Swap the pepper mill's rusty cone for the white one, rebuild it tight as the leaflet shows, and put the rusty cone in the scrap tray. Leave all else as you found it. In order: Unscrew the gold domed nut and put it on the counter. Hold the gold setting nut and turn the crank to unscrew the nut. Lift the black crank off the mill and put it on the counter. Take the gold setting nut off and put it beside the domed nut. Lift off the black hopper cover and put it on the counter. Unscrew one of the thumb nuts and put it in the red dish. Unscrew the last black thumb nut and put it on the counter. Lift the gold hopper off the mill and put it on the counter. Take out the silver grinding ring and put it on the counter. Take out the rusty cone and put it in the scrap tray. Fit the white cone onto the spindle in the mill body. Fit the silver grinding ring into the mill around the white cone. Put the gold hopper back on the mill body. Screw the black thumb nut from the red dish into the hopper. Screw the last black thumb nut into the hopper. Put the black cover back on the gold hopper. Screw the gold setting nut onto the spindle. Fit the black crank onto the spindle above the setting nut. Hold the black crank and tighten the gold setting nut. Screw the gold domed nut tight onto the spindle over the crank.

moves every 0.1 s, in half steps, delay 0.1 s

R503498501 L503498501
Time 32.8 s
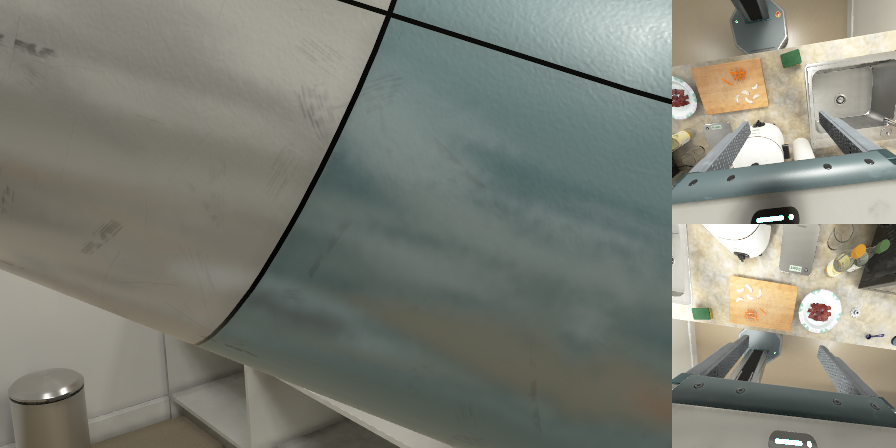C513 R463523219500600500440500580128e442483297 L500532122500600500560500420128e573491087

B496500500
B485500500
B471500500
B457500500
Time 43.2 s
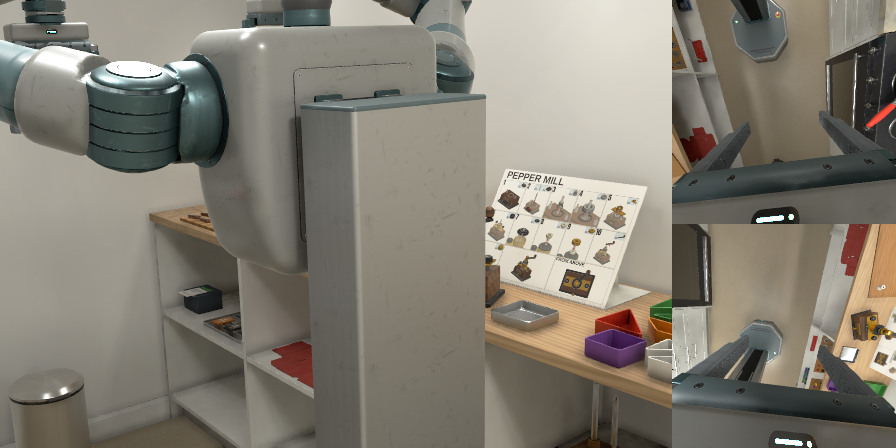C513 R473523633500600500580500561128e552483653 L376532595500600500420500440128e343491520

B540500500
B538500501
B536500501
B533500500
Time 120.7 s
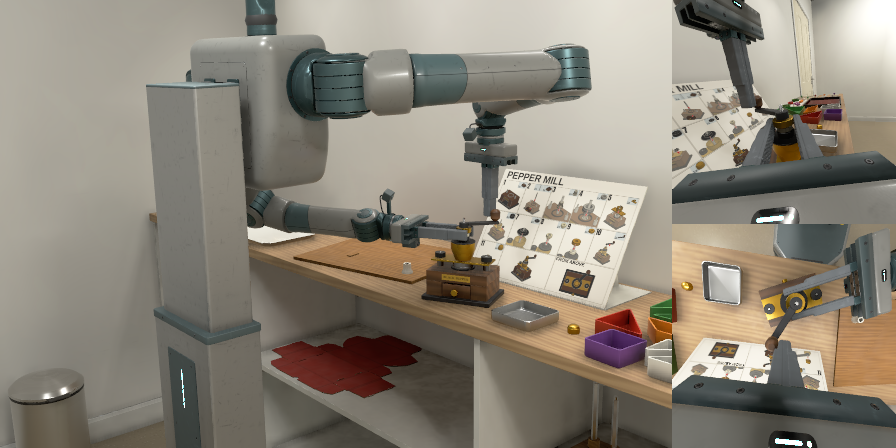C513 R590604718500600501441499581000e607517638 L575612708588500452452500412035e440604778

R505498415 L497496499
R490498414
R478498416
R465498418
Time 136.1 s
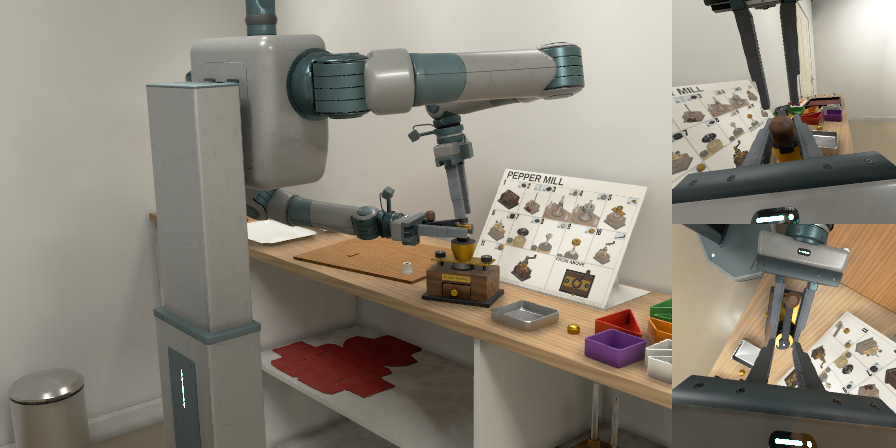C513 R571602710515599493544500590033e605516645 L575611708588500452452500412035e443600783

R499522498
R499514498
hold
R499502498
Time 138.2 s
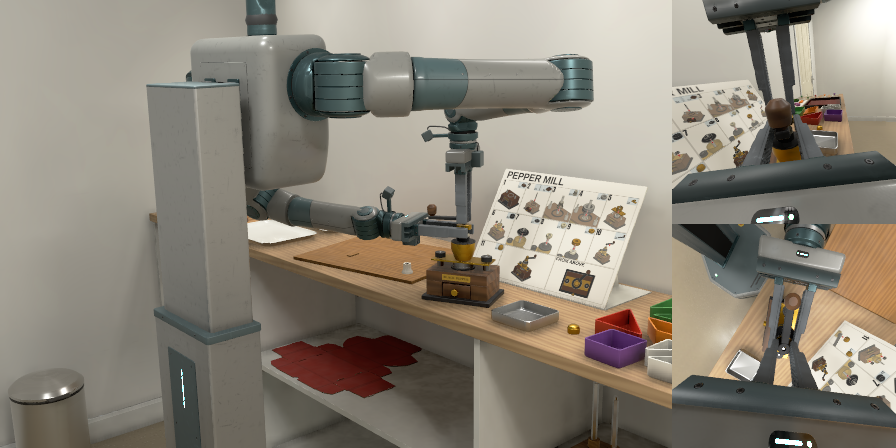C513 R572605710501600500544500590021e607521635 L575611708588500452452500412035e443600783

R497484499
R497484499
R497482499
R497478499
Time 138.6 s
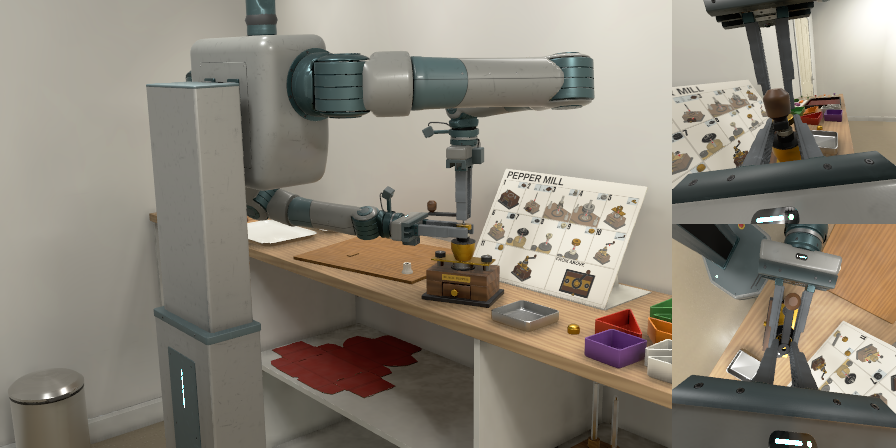C513 R572603710500600500544500590021e607520634 L575611708588500452452500412035e443600783

R497476499
R497474499
hold
hold
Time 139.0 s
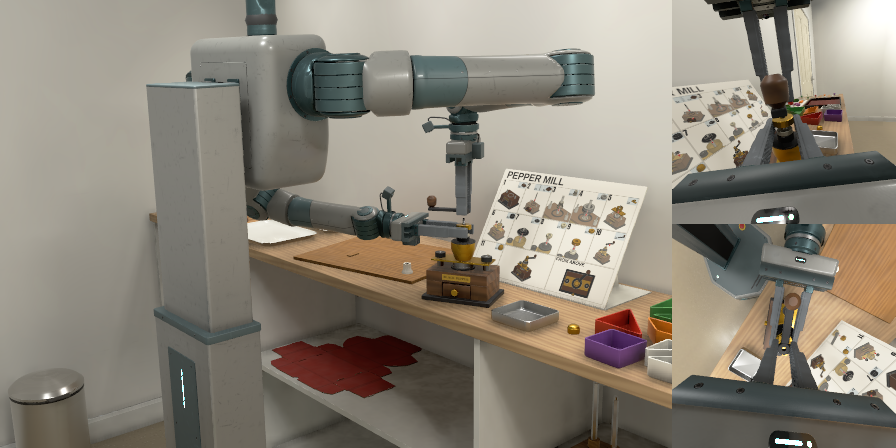C513 R571600710500600500544500590021e607519634 L575611708588500452452500412035e443600783

hold
hold
hold
R521494481500506500500e503492477
R545492465500512500500
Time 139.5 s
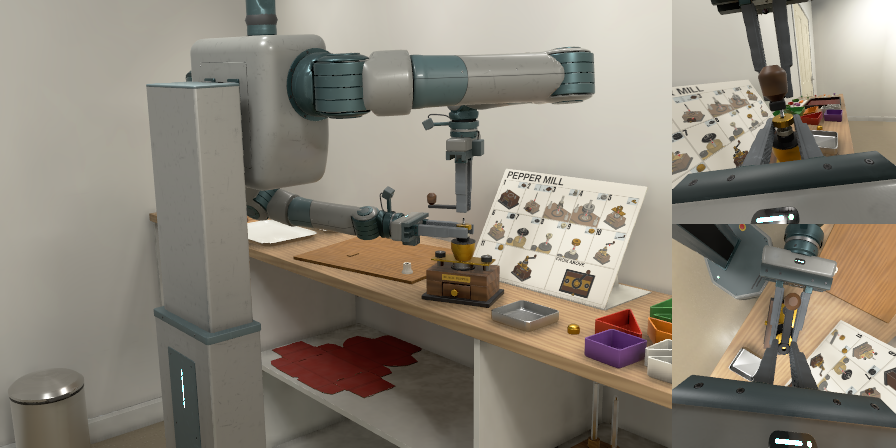C513 R571599710500600500544500590021e607518634 L575611708588500452452500412035e443600783

R567490448500518500500
R575492442500520500500
R577492438500522500500
R579494437500522500500
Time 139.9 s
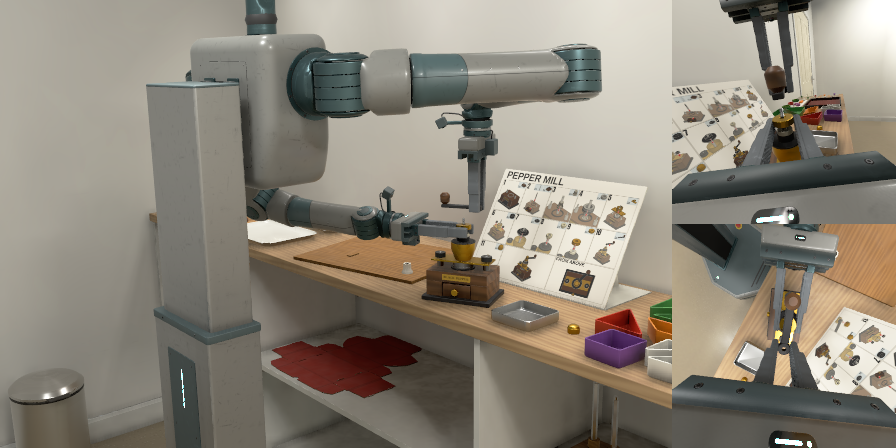C513 R580598704500600500551500586021e608517625 L575611708588500452452500412035e443600782

R586508433500522500500
R596528430499522498500e496512415
R603546426499522498500e493518419 L497496499
R606554424499522498500e492522424 L497494499
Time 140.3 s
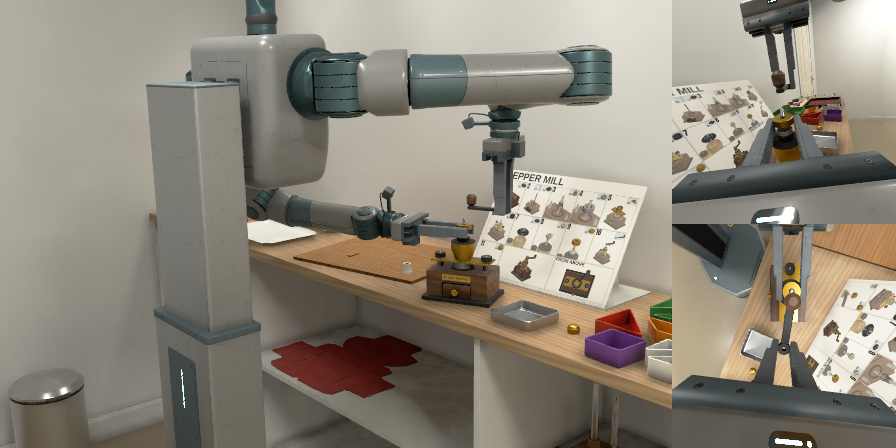C513 R593599694499600500560500580021e608518611 L575611708588500452452500412035e443600782

R605556422499522498500e489524428
R605556422502522499500e489526435 L497492499e508494509
R605556422501522497500 L496492498
R604560423501522497500
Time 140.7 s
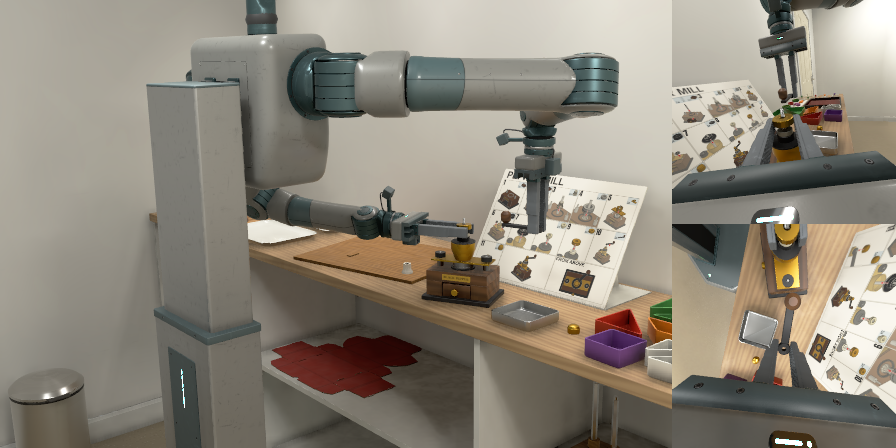C513 R610608682499600500570501572021e606521599 L575610708588500452452500412035e443600783

R591572433499518498500 L497492499
R579584444499514498500
R568592454499510498500
R562596460501510497500e498540508
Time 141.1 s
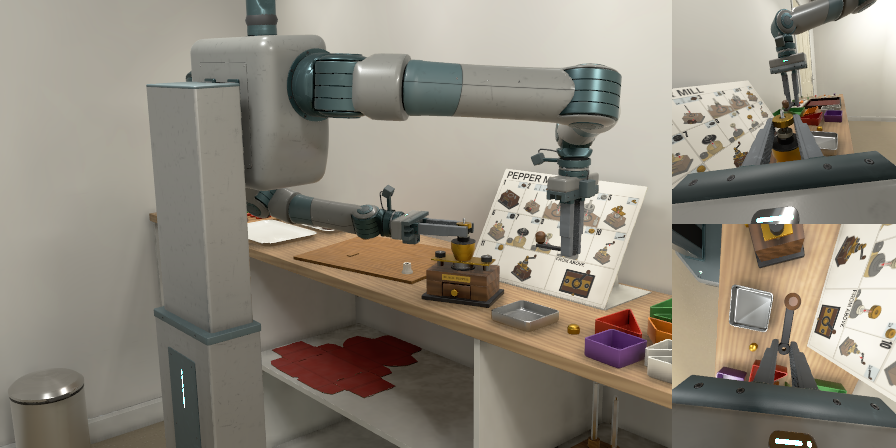C513 R626619671499600500577501564021e604526592 L575610707588500452452500412035e444598784

R561596461502508499500 Le502500499
R556594461502508499500
R541578470
R522560483
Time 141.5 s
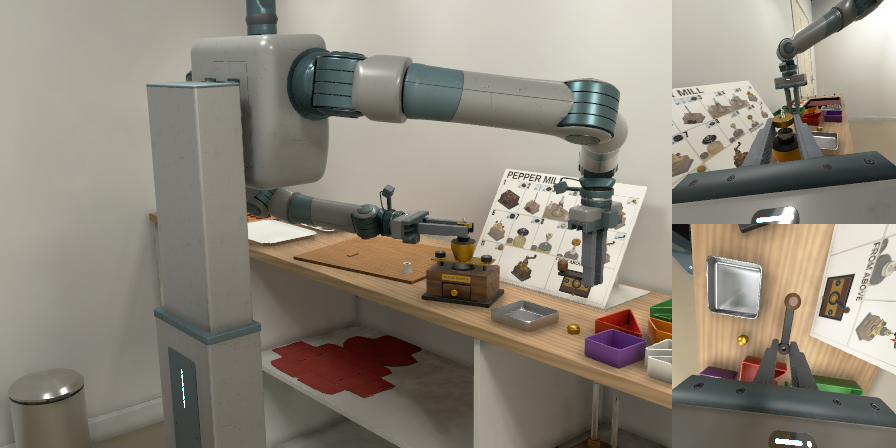C513 R636634664499600500580501560021e604533593 L575610707588500452452501412035e444598784

R506546494
R497540499
R496536500 L496496500
R496536500
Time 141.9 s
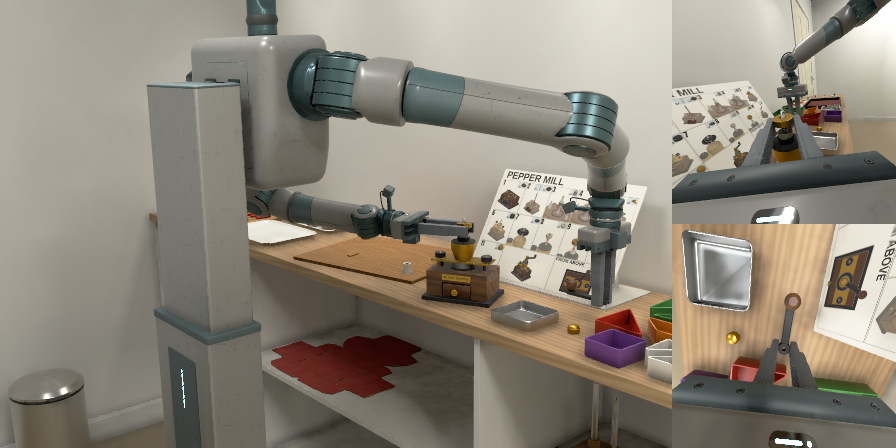C513 R639644662499600500581500559021e604537594 L575610707588500452452500412035e444598785

R496528500
R497520499
R497514499
R497510499
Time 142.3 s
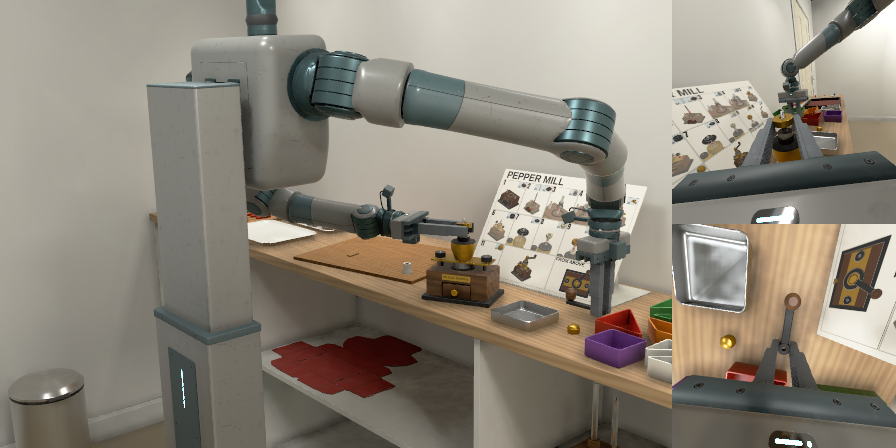C513 R639649662499600500580500559021e603540596 L575610707588500452452500412035e444598785

R497506499
hold
hold
hold
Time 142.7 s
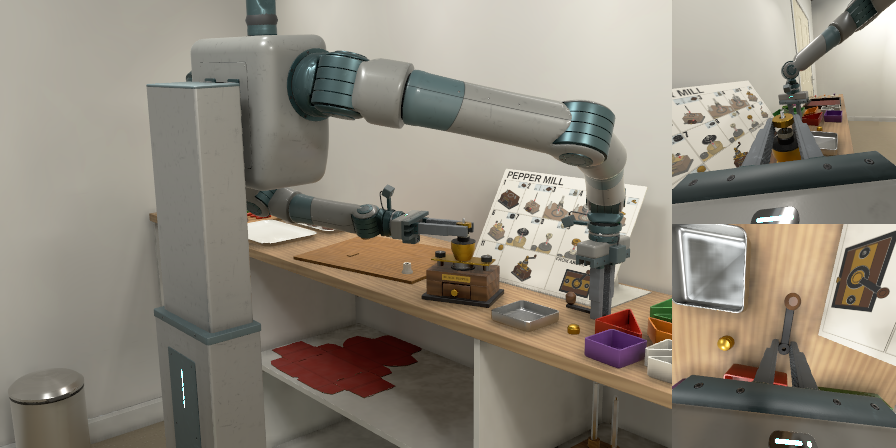C513 R639651662500600500580500559021e603541596 L575610707588500452452500412035e444598785

hold
hold
R497496502 L496496500
L497496502
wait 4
R496496500500500500517
hold
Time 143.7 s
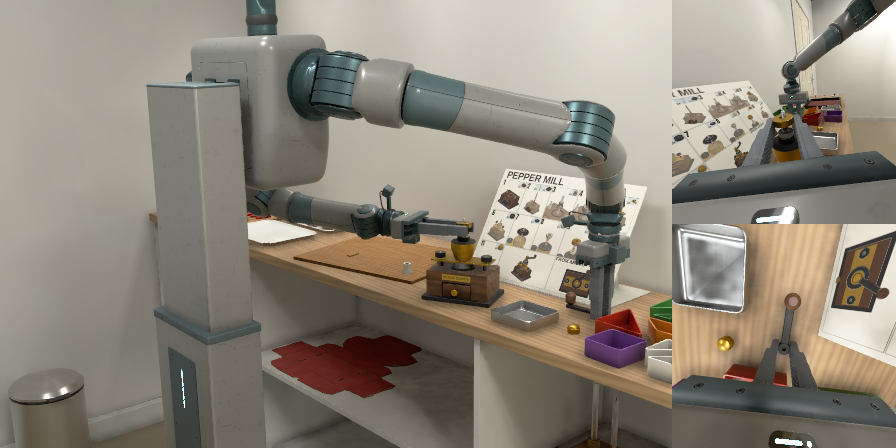C513 R638651662500600500580500559021e603541596 L575610708588500452452500412035e444598785

hold
hold
R497488499e503490505
R497470499
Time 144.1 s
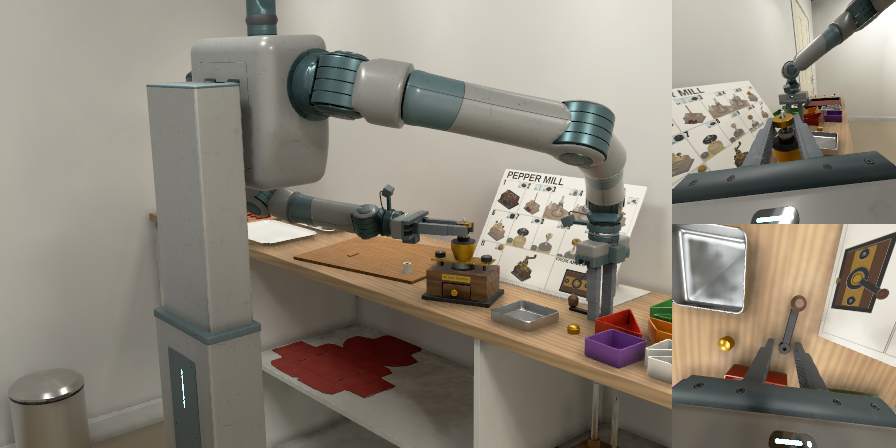C513 R638651662499600500580500559038e603541596 L575610708588500452452500412035e444598785

R497454499
R497444499
R500440500
R498438501
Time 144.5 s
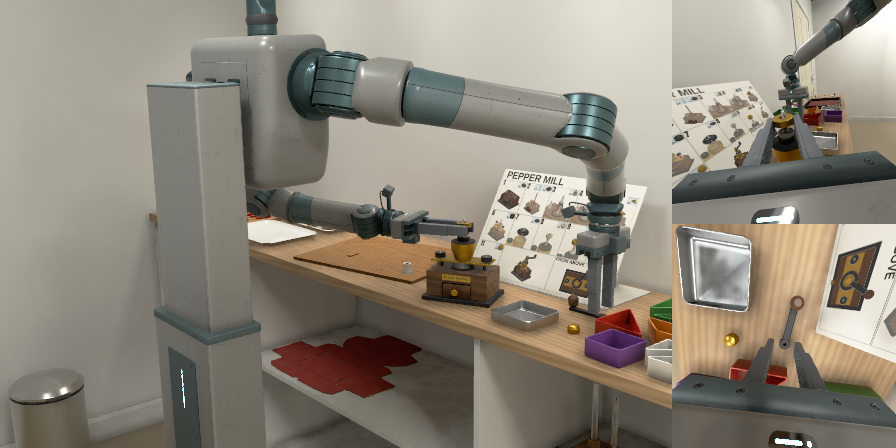C513 R638644662500600501581500559038e604538595 L575610708588500452452500412035e444598785

R498448501
hold
hold
hold
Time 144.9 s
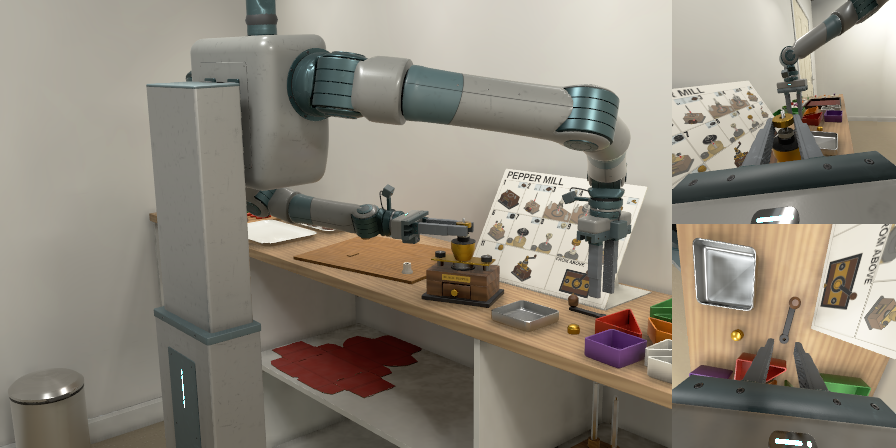C513 R639637662500600500580500559038e604534592 L575610708588500452452500412035e444598785

hold
hold
R473470517499510498505 L496496500
R448446534499522498503
R428424548500530500500e507468508
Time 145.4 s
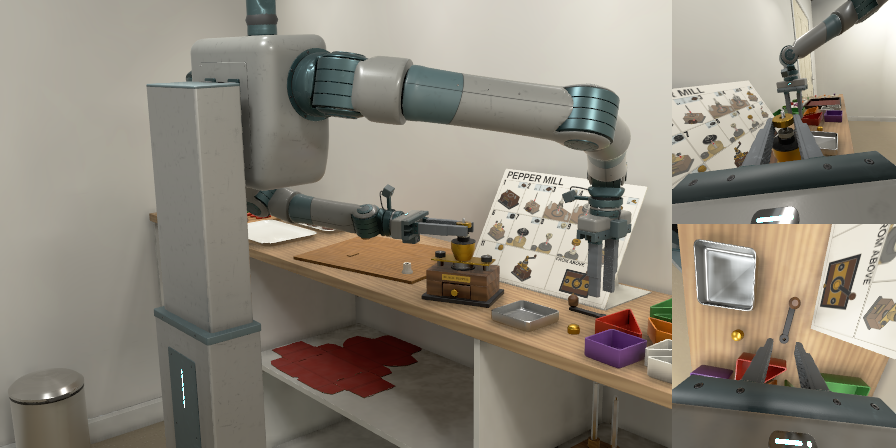C513 R638637662500600500581500559043e604534592 L575610708588500452452500412035e444598785

R421418552500534500500e506466510 Le500504496
R421416552500534500500e507466517
R422416553500534500504e508468523 Le499504494
R422416553500534500500
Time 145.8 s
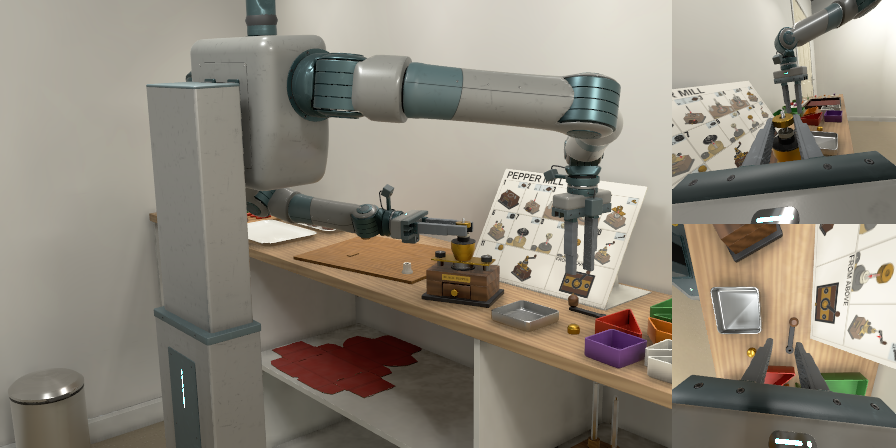C513 R629626669500600500589500546041e604528593 L575609708588500452452501412035e444598785

R421414552499534503500
R418414551499534503500
R417414549499534503503
R417416549500534500500
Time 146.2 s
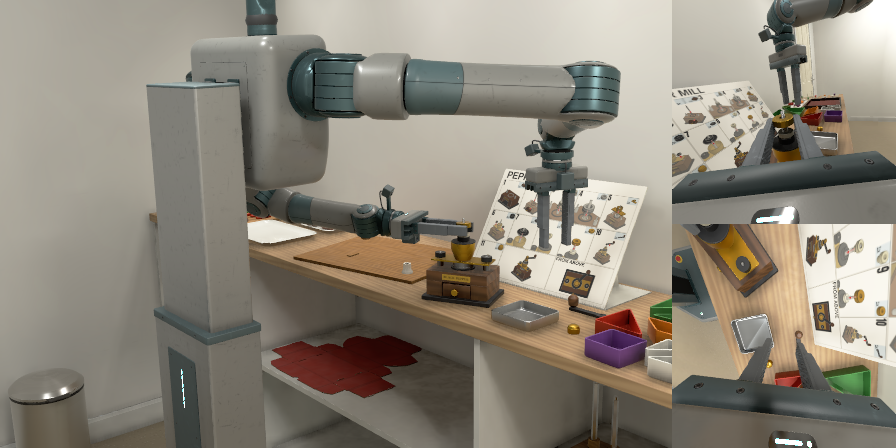C513 R617613677500600501596499529045e606524596 L575609708588500452452500412035e444598785

R420420550500534500500e509464548
R421442552500536500500
R419466555498538501500
R415486557499540503500 L497498499
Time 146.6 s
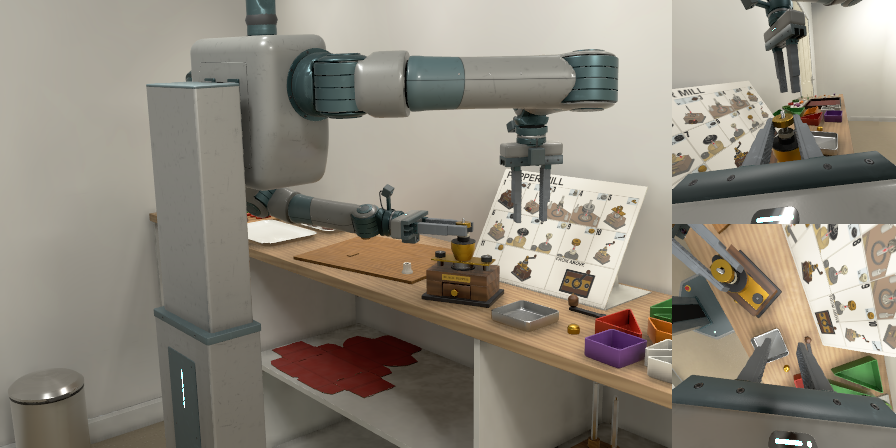C513 R604600686501600501600499508048e607518602 L575609708588500452452501412035e444598784

R415492557501540502500
R417496556501540502500
R419498555500542500500e501500580
R417498556500542500500
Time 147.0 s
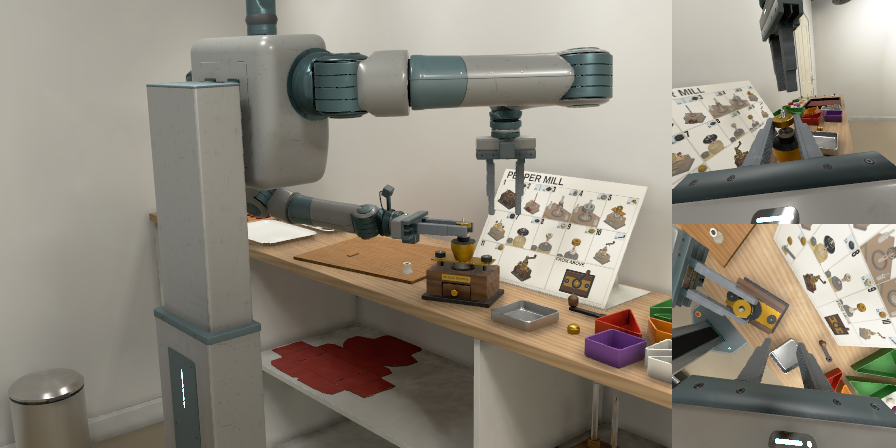C513 R591598696500600500599500486048e608518613 L575610708588500452452500412035e444599784

R418498558500542500500
R416496559500542500500
R420498554501540502500
R442502540501528502500
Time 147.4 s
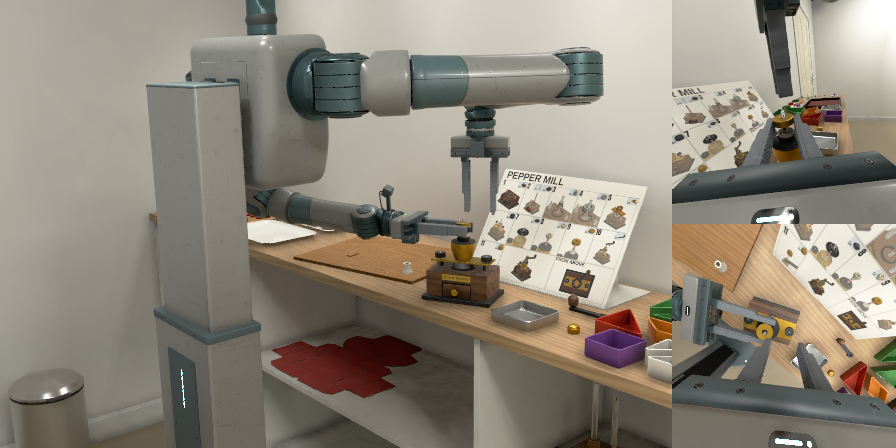C513 R579598705501600500593499464048e608518626 L575610708588500452452500412035e444599784

R466508521501516502500
R486514508
R497516502
hold
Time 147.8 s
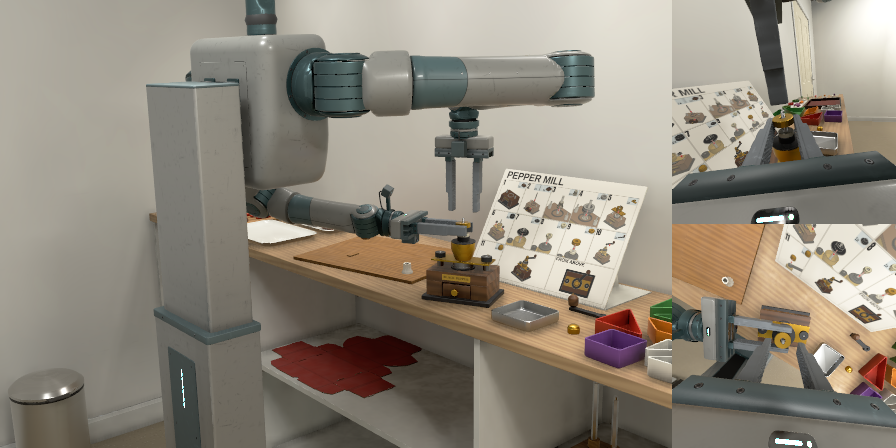C513 R572599710500600500588500453048e607520634 L575610708588500452452500412035e444599784

hold
hold
hold
hold
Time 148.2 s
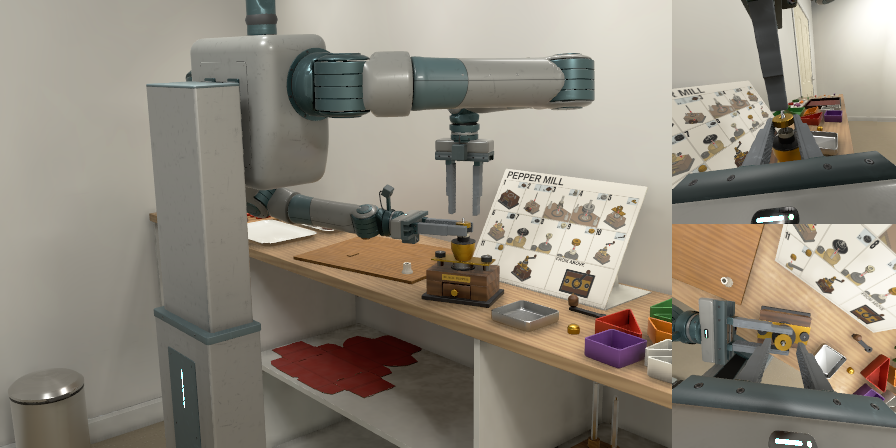C513 R572601710500600500588500452048e607521634 L575610708588500452452500412035e444599784

hold
hold
R499500498
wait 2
R496508498500500500503
R495518498
R494526497500500500494
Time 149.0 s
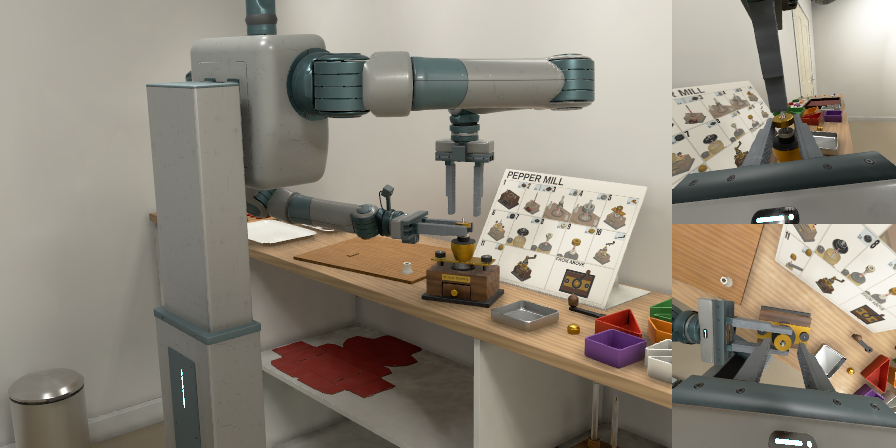C513 R572601710500600500588500453051e607521634 L575610708588500452452500412035e444599784

R495530498500500500493e498514508
R496532498
R496530498
R496522498
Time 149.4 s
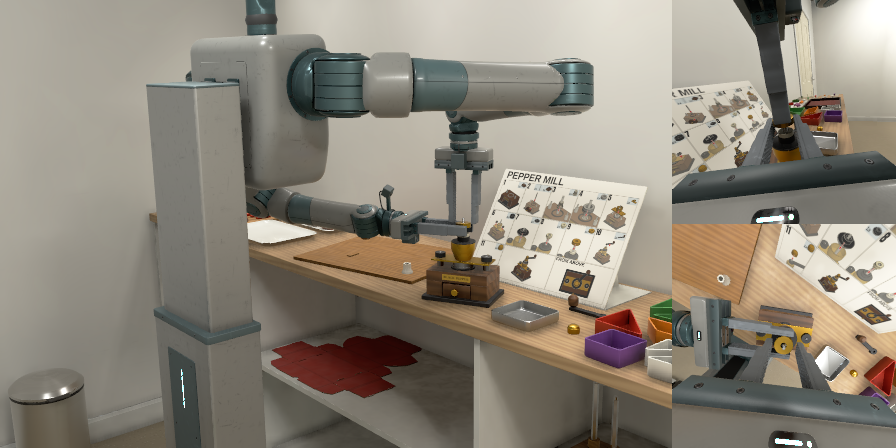C513 R571606710500600500588500453044e607523634 L575610708588500452452500412035e444599784

hold
hold
R497500499500500500474
hold
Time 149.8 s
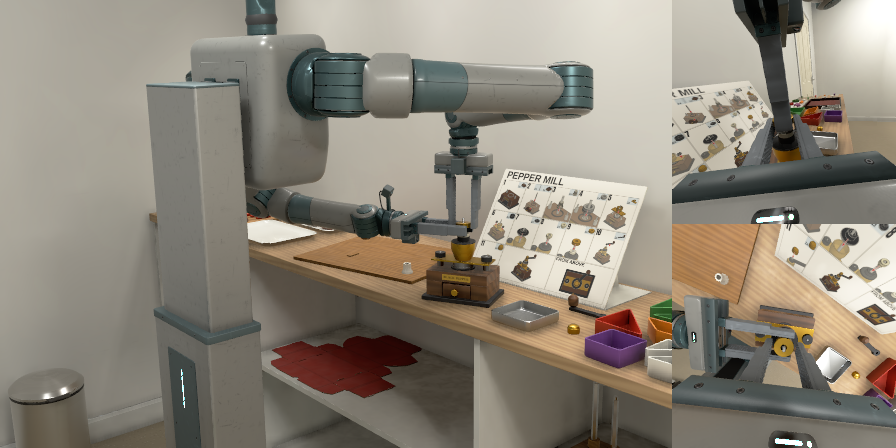C513 R571609710500600500588500452044e607525634 L575610708588500452452500412035e444599784

hold
R499498498
hold
hold
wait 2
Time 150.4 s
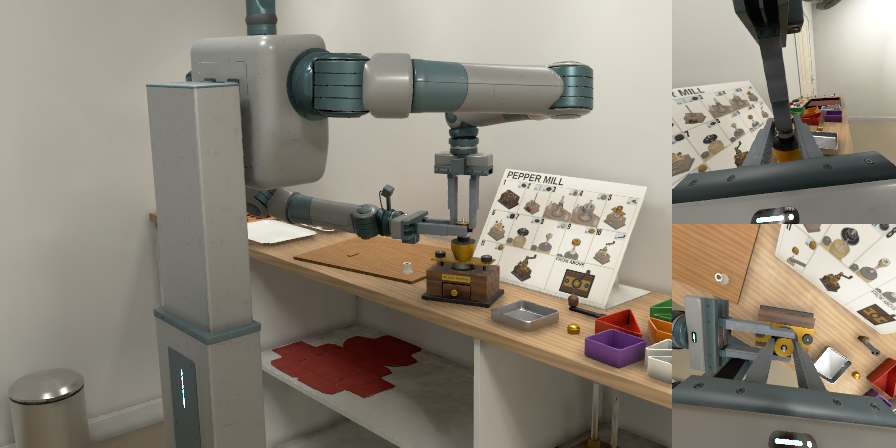C513 R571609710499600500588501452035e607525634 L575610708588500452452500412035e444598784

L497496499500500500521
hold
hold
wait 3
R497496499 L491498500500500500522
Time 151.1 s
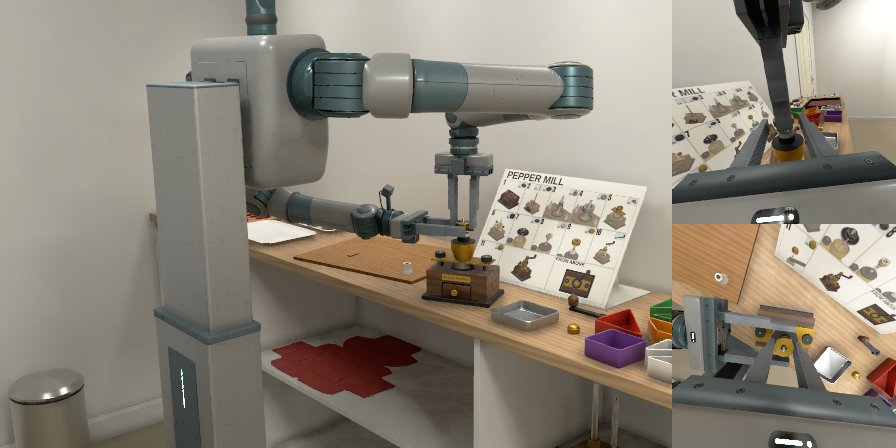C513 R571609710499600500588501452035e607525634 L575609708588500452452500412056e444598785

R497492499 L481498506
R499488498 L472498511500500500539
R499486498 L466496517
R499480498 L470496512
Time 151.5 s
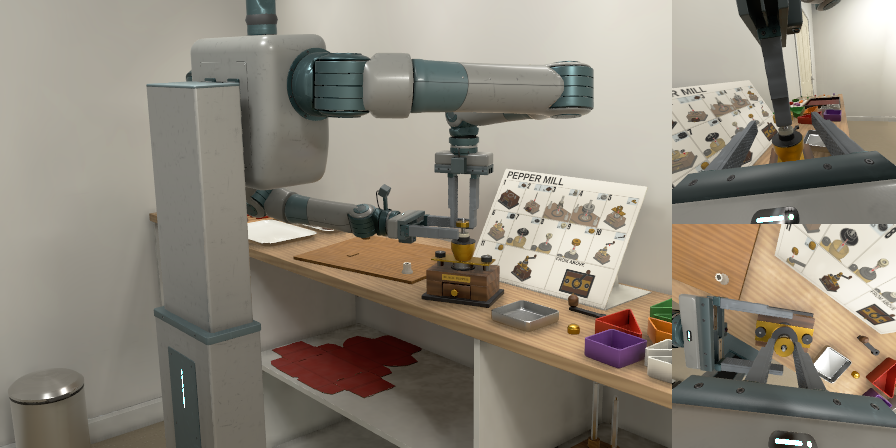C513 R571608710499600500588501452035e607525634 L573610709588500452452500412100e441598785

R497470499 L479496507
R497460499
R497456499
R497462499 L499496498
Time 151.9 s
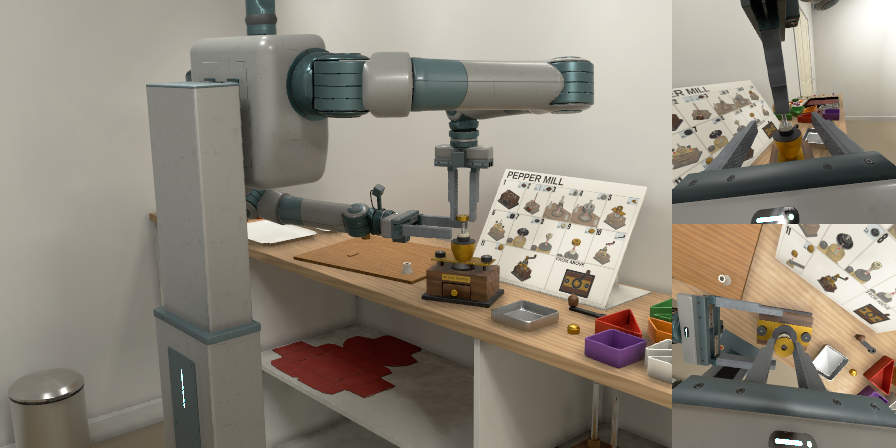C513 R571603710500600500588500452035e607523634 L569610711588500452452500412100e436599784

hold
hold
hold
R497496499
